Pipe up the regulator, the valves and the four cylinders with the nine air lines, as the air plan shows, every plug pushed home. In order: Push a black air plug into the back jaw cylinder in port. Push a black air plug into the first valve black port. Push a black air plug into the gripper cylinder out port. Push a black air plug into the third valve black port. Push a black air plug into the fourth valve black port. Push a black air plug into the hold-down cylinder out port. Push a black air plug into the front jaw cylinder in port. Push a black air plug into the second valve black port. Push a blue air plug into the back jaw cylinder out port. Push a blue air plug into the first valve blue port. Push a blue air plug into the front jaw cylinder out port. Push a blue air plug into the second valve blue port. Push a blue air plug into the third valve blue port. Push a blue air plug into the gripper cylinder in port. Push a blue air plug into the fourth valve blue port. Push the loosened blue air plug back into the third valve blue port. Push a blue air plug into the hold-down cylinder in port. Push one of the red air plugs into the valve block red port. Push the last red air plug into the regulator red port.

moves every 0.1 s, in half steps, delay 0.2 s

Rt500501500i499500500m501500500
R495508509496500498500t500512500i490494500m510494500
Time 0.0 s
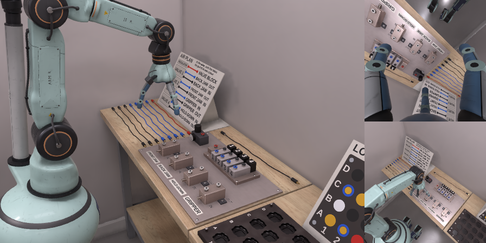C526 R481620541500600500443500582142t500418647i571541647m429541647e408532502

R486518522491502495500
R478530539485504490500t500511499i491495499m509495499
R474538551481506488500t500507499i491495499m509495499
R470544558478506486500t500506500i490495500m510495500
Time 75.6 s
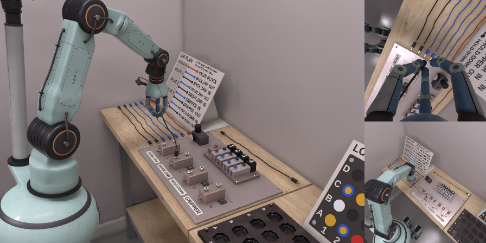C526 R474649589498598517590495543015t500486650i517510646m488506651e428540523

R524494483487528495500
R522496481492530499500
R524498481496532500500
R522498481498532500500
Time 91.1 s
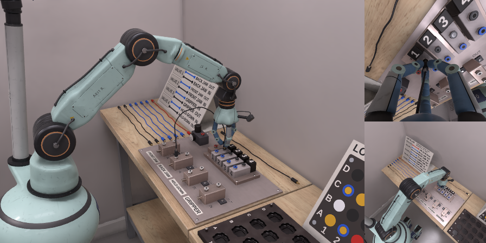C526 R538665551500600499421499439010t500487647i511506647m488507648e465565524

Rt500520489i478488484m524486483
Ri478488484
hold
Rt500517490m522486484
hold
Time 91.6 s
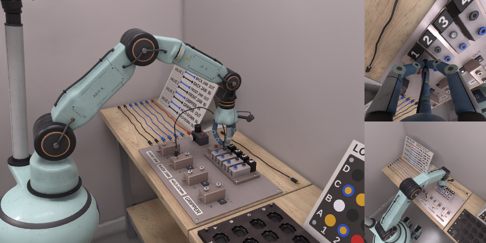C526 R538666551500600499421499439006t500490646i510506646m489507646e465565524

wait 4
R500500498
R500504498
R500508500
R498510500t500518490i478488484m524485483
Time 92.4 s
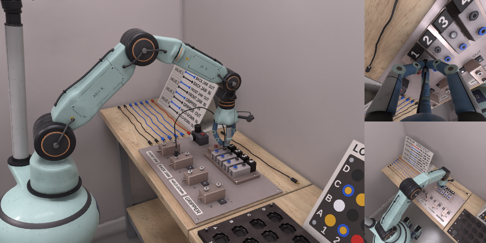C526 R538666551500600500421500439006t500490646i509506646m489507646e465565524

R498512500t500520488i475486481m526483480
R500514500t500522486i473485478m529482477
R500514500t500523485i472484477m530481475
R498516498
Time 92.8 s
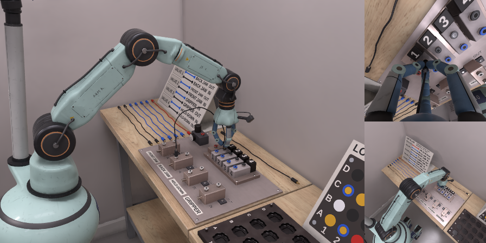C526 R538667551500600500421500439006t500490646i509506645m489507646e466565524

R498518498m529481476
R500520500
hold
hold
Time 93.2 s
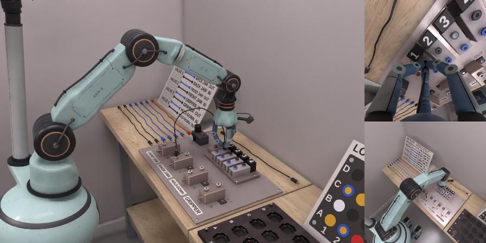C526 R539668551500600500421500439006t500490646i509506645m489506646e466566524

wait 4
R498514500
hold
hold
R498516500
R498518500
R498520500
Rt500523485m530483476
hold
hold
hold
R498514500
R498508500
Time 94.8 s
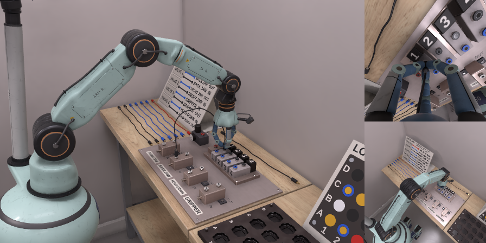C526 R539668551500600500421500439006t500491646i509505645m490507646e466566524

R500504500
R500500500
R498498500
Rt500521487i475485480m527483479
Rt500517491i480488486m522486485
hold
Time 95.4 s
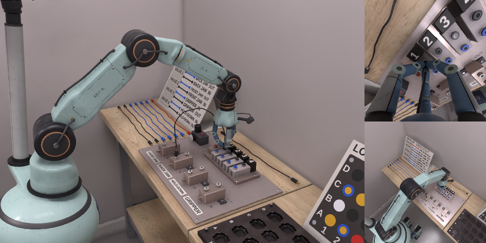C526 R538668551500600500421499439006t500490646i510505646m489507646e466566524

Rt500517490
hold
Rm522487485
hold
hold
R500496500
R500492500
hold
hold
Rt500520488i477487483m525485482
Rt500522486i474485479m528484478
Rt500524484i472484476m530482475
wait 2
R498498498t500513493i484491490m517490490
R498500498t500499500i500500501m501500500
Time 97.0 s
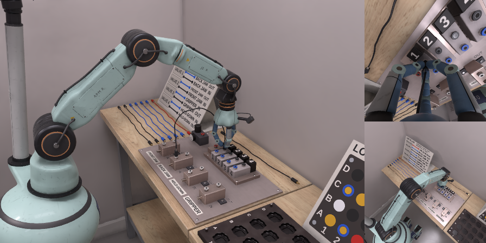C526 R539667551500600499421499439006t500490646i509505646m489507646e466566524

Rt500498500i502501500m498501500
R500498498t500496500i504502500m497502500
R500486500t500492499i506504499m494504499
R500468500t500492500i507504500m493504500
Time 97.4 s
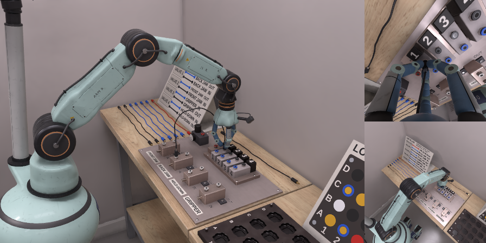C526 R538667551500600500421499439012t500487647i512506646m487508647e466566524

R500448500t500494500i504503500m496502500
R500434500m499500500
R500428502500496500500
R498428504500490500500
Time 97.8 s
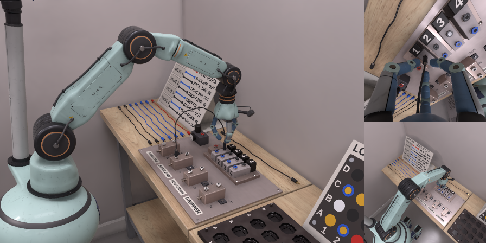C526 R538657551500600500421500439025t500479646i517510646m482511647e463562523

R495428507500486500500t500501500
R493430511500486500500
R491428513500486500500
R487434513500488502500
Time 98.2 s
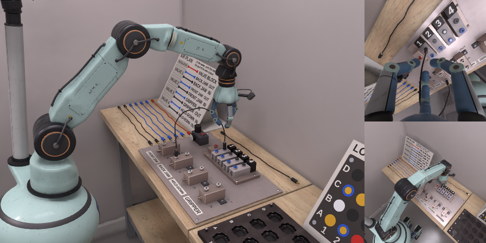C526 R537639553500600500427500431024t500480646i517510646m482511646e459558522

R489446511500490502500
R493466509500492500500
R496484504
R500494502
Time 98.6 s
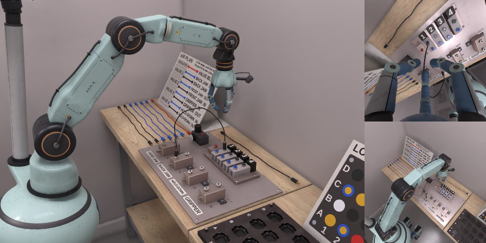C526 R535629555500600500432500427024t500480646i517510646m482511646e456555521

hold
R500500500
hold
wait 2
R496498504500492500500t500502499i498499499m503498498
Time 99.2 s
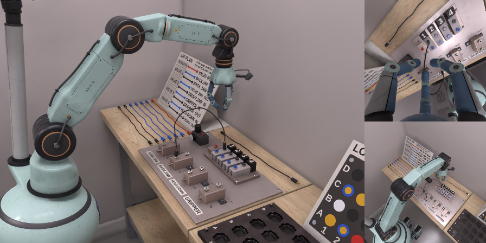C526 R535629555500600500432500427024t500480646i517510646m482511646e456555521

R491496511500482500500t500504498i494497497m506496497
R486492516500472500500t500501499i498499499m502498499
R482490518500466500500t500503499i496497498m504497498
R478490521500464500500t500503500i497498499m504498499
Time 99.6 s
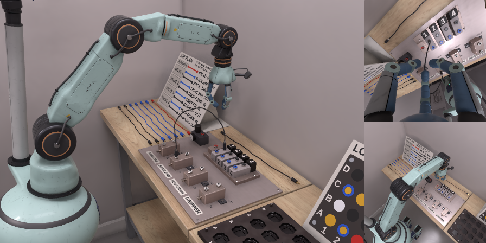C526 R534628557500600500442500419016t500483645i513508644m486508644e455554522

R478492521500462502500
R480492518500462502500t500496502i505503503m495503503
R480490520500462500500
R480492520500464500500
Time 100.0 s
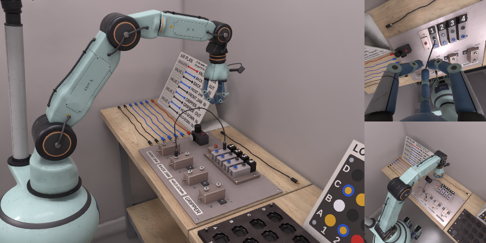C526 R529626561500600500467500406012t500485645i512507644m489507644e452553523

R478494521500464500500
R478496519500464500500
R478496517500462500500
R477496515500462500500
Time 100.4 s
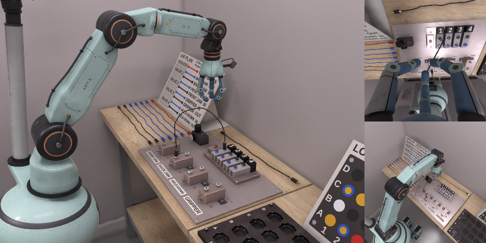C526 R524624566500600500493500400023t500480647i517510647m483510647e449551524

R479496514500462500500
R480498516500464500500
R480498516500464502500
R477500515500462502500
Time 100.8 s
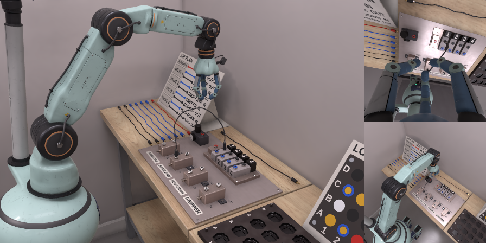C526 R520624569501600500521499402023t500480647i517510647m483510647e446549524

R477502515500462500500
R477502515500464500500
R477502515500464500500
R475504513500464500500
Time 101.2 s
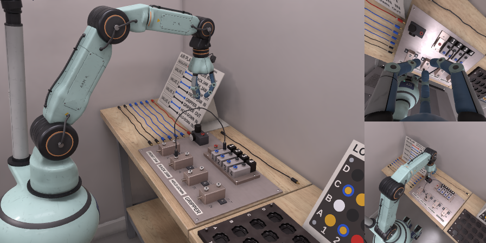C526 R515624572500600500548499412023t500480647i517510647m483510647e443548525

R475504513500464500500
R475504511500464502500
R475504509500464502500
R475506509500464500500
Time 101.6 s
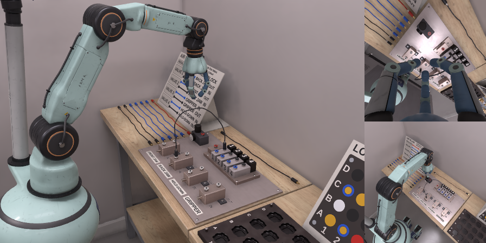C526 R509625575500600500570499429023t500480647i517510647m483510647e440546525

R473506511500462500500
R473506509500462500500
R475506509500464500500
R475506509500464500500
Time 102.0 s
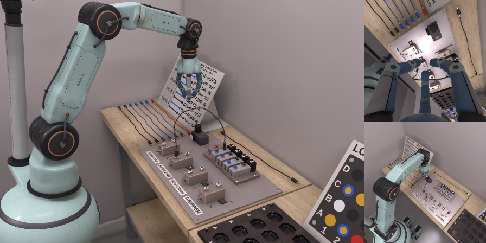C526 R504626577501600500587499451023t500480647i517510647m483510647e437545524

R475508509500462502500
R475508509500462502500
R475508509500464502500
R475508509500464502500
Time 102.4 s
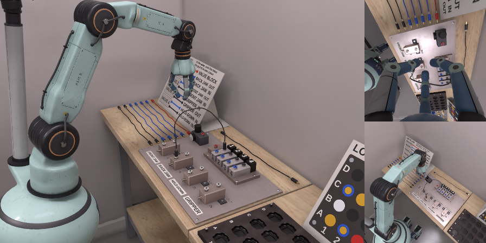C526 R498628579500600500598500481023t500480647i517510647m483510647e435543524

R477508509500464502500
R477510509498464504500
R475514511498462504500
R475516511500462502500
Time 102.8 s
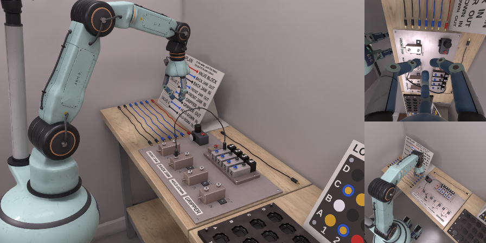C526 R492630581498600499600502508023t500480647i517510647m483510647e433543524

R473516509500464502500
R473516507498464504500
R475516507498464504500
R477518509500462502500
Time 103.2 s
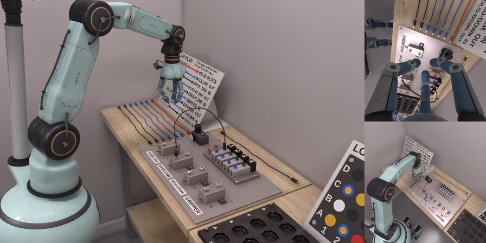C526 R487633582497600498595504532023t500480647i517510647m483510647e432542525

R477518509500464502500
R475520507498464504500
R477520507498462504500
R479518506498464502500
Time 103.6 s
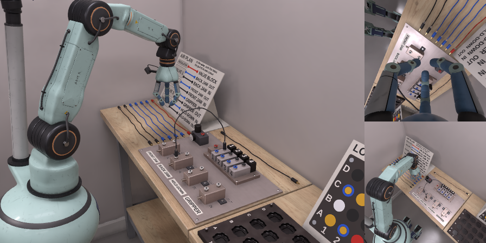C526 R482637584496600496582506557023t500480647i517510647m483510647e431543526

R479518506498464502500
R481520506496464502500
R482522504494464503500
R480522504492464503500
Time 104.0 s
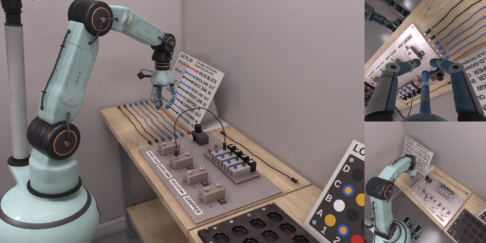C526 R477641585495600493563508577023t500480647i517510647m483510647e431543528

R481522506492464503500
R481524506492464503500
R478526504494464503500
R480528504494464503500
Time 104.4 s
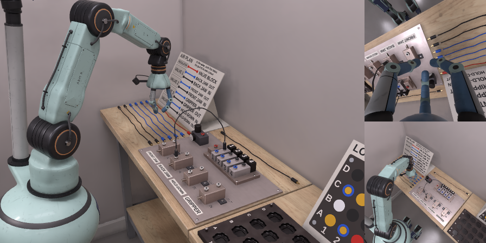C526 R473646586496599486540514591023t500480647i517510647m483510647e431545532

R480528504492464503500
R482530504492464503500
R483532506492464503500
R485532506492466503500
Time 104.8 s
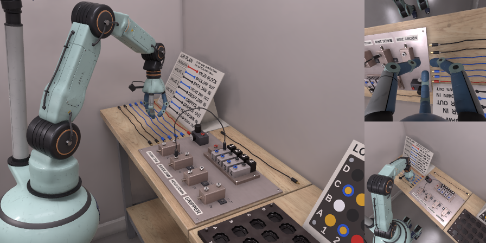C526 R469652587499598480513520597023t500480647i517510647m483510647e431547536

R484532504492466503500
R484536504492464499500
R484538504490464497500
R487542506488466497500
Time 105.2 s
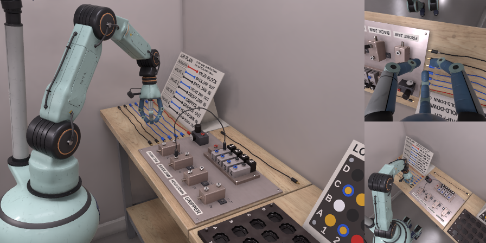C526 R466661588505596474484527595023t500480647i517510647m483510647e431549541

R489546505486468498500
R492554503488470497500
R494560501492476497500
R498552500496488496500
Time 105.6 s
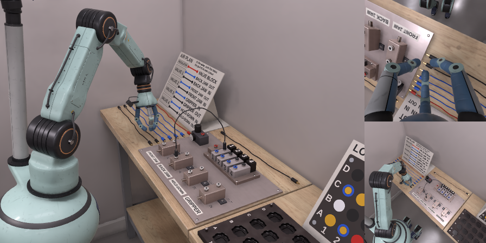C526 R464671589514593467463536586023t500480647i517510647m483510647e431555548

R498540500500496498500
R498520500
R500506500
hold
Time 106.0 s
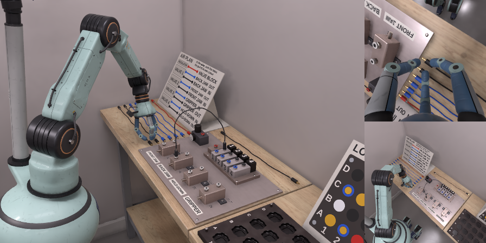C526 R463678589516593466460537584023t500480647i517510647m483510647e432559553

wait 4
R500502500
R500506500500498500500
R498510498
R498512496498498500500
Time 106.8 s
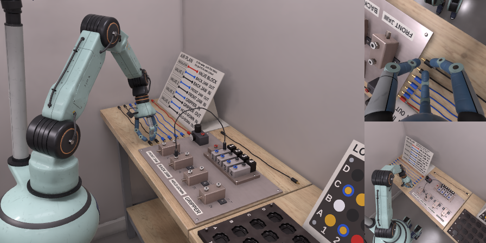C526 R463679589516593467460537584023t500480647i517510647m483510647e432559553

R496510498496498498500
R492510499494498497500
R490506499489500495500
R492504499485500492500
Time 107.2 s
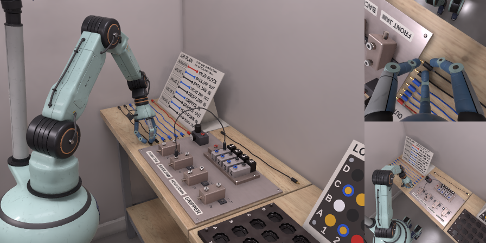C526 R462681588518592464459540582023t500480647i517510647m483510647e432560555

R492502501481500490500
R492502503479500490500
R492502501479500490500
R492504501479500490500
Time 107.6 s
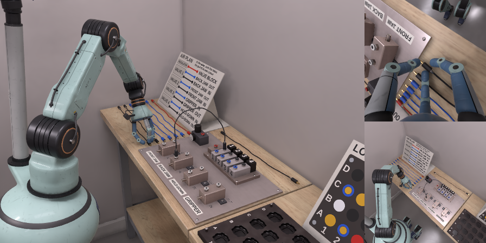C526 R461682588523585453462553576023t500480647i517510647m483510647e430565560

R494502501481500490500
R494504501481500488500
R494504501479500488500
R494504501479500490500
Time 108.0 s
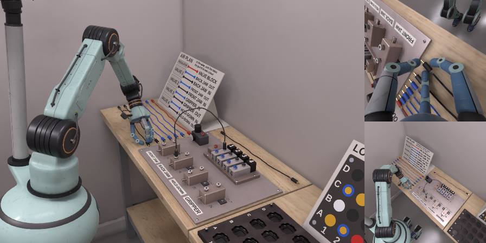C526 R460682588529575441467566567023t500480647i517510647m483510647e428572567

R494502503483500494500
R496502502489500495500
hold
R500500500498500498500
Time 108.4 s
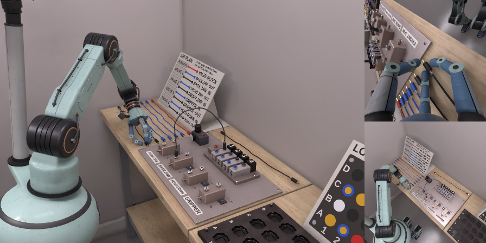C526 R458682588533565432471576558023t500480647i517510647m483510647e427578572

hold
hold
hold
hold
hold
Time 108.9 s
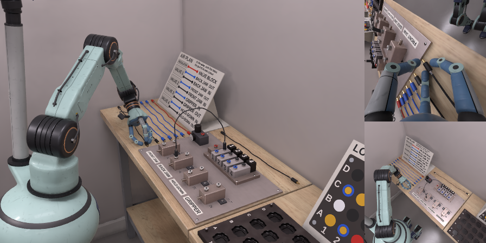C526 R459682588534564431472577558023t500480647i517510647m483510647e426579572

R502502500500502500500
R502502500500504500500
R502502500498508500500
R504502500498510498500
R504504502498508498500
